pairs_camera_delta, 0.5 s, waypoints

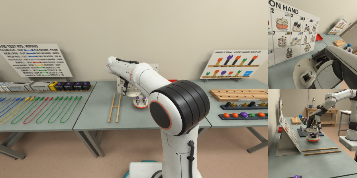R -11 12 752, -1 78 63, 86 -32 41, 129, tips 21 -6 178, 30 145 178, 6 143 178, -18 138 172, -39 135 152. Base. Camera 620, 0 -78 -62

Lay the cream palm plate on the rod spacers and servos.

position x=+74 y=+20 z=-5 rotation rx=-0.2 ry=+0.5 rz=-0.3 grip=-15 thumb thumb_x=+1 thumb_y=+34 thumb_z=+3 index index_x=-1 index_y=-21 index_z=+4 middle middle_x=+0 middle_y=-11 middle_z=+1 ring ring_x=+0 ring_y=+0 ring_z=+0 little little_x=-1 little_y=+4 little_z=-2 | base forward=+0 left=+0 turn_left=+0.0
